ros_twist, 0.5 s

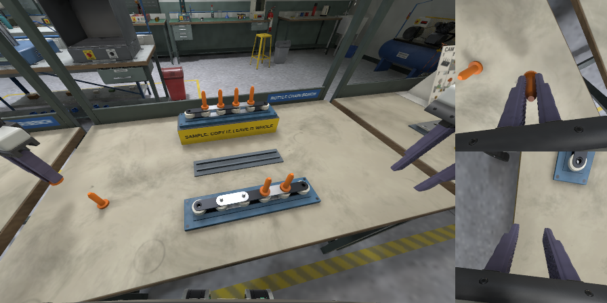R 335 -387 187, 0 0 -100, 98 20 0, 40. L 393 499 92, 0 0 -100, 16 99 0, 15. Base. Camera 150 0 452, 69 0 -72, 0 -100 0

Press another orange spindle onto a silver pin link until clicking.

right_twist: {linear: {x: 0.000, y: 0.000, z: 0.000}, angular: {x: 0.00, y: 0.00, z: 0.00}}
right_gripper: {position: 0.040}
left_twist: {linear: {x: -0.008, y: -0.156, z: 0.057}, angular: {x: 0.01, y: 0.00, z: -0.34}}
left_gripper: {position: 0.006}
cmd_vel: {linear: {x: 0.000, y: 0.000}, angular: {z: 0.000}}
